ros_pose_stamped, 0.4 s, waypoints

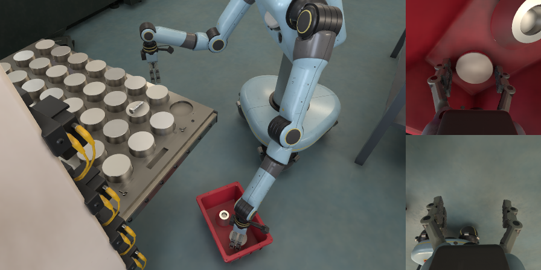R 628 -241 354, 0 0 -100, 0 -100 0, 104. L 406 510 17, 6 6 -100, -57 -82 -8, 83. Camera 652 953 1204, -15 -66 -74, -97 22 -1
right_pose: {position: {x: 0.6282, y: -0.2412, z: 0.3545}, orientation: {x: 1.000, y: 0.000, z: -0.001, w: 0.001}}
right_gripper: {position: 0.1040}
left_pose: {position: {x: 0.4060, y: 0.5096, z: 0.0173}, orientation: {x: -0.953, y: 0.300, z: -0.019, w: 0.036}}
left_gripper: {position: 0.0831}

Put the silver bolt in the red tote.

right_pose: {position: {x: 0.6282, y: -0.2411, z: 0.3546}, orientation: {x: 1.000, y: 0.000, z: -0.001, w: 0.001}}
left_pose: {position: {x: 0.4113, y: 0.4601, z: 0.1677}, orientation: {x: -0.984, y: 0.178, z: -0.006, w: 0.005}}
